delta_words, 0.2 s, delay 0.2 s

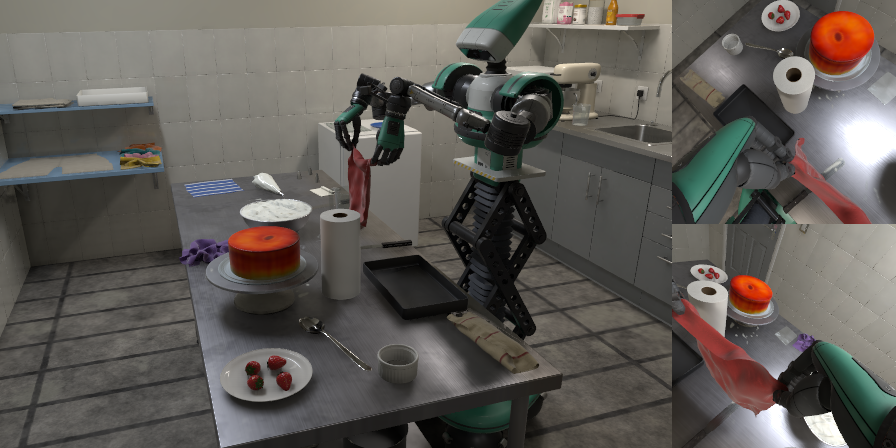R 45 412 1891, 11 98 -18, -86 0 -52, 0, tips 15 39 125, 20 52 126, 4 50 127, -13 47 122, -28 49 109. L 113 411 1697, -26 82 51, 7 -51 86, 0, tips 16 -42 125, 22 -51 126, 3 -49 126, -13 -47 121, -27 -49 109. Base. Camera 1594, 0 34 94, 100 1 0

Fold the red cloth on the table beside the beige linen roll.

R right 1 near 2 tipaway 0t503520493i500487495m501491495r500500500l500500500 L near 1 tipaway 0 open 1t501482493i498514494m501505498r500500500l500500500 B500528500
